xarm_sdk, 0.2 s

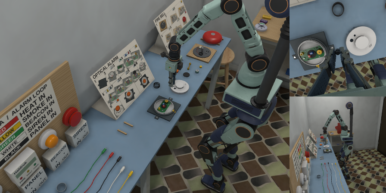R 408 193 914, 0 -1 -100, 13 -99 1, 14. Base. Camera -217 1255 2046, 43 -55 -71, -79 -61 -1
arm.set_servo_cartesian([408.4, 193.2, 913.9, 179.7, 0.0, 7.4])
arm.set_gripper_position(89)
base.move(0.0, 0.0, 0.0)

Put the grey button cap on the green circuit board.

arm.set_servo_cartesian([393.0, 252.2, 909.9, 180.1, 0.0, 7.5])
arm.set_gripper_position(51)
